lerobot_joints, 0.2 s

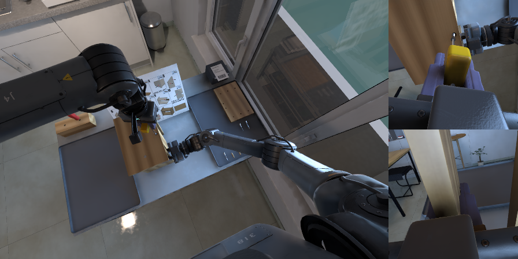R joints 25 18 -65 60 -33 43 9, 390 89 191, 2 100 -1, 100 -2 0, 20. L joints 108 15 -109 100 -73 14 149, 456 40 436, 0 0 -100, -45 -89 0, 26. Torso joints 658. Base. Camera 209 -21 963, 30 -13 -94, -40 -92 0
{"right_j1.pos": 24.9, "right_j2.pos": 17.8, "right_j3.pos": -64.6, "right_j4.pos": 60.5, "right_j5.pos": -32.8, "right_j6.pos": 43.1, "right_j7.pos": 9.1, "right_grip.pos": 21, "left_j1.pos": 107.8, "left_j2.pos": 14.7, "left_j3.pos": -109.0, "left_j4.pos": 100.5, "left_j5.pos": -72.9, "left_j6.pos": 14.2, "left_j7.pos": 148.5, "left_grip.pos": 27, "t1.pos": 658.0, "forward.pos": 0.0, "left.pos": 0.0, "turn_left.pos": 0.0}

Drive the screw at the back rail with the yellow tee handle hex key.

{"right_j1.pos": 25.1, "right_j2.pos": 17.6, "right_j3.pos": -64.8, "right_j4.pos": 60.1, "right_j5.pos": -33.0, "right_j6.pos": 43.5, "right_j7.pos": 9.1, "right_grip.pos": 0, "left_j1.pos": 107.5, "left_j2.pos": 14.7, "left_j3.pos": -108.7, "left_j4.pos": 100.3, "left_j5.pos": -73.2, "left_j6.pos": 14.0, "left_j7.pos": 153.5, "left_grip.pos": 0, "t1.pos": 658.1, "forward.pos": 0.2, "left.pos": 0.1, "turn_left.pos": 0.0}
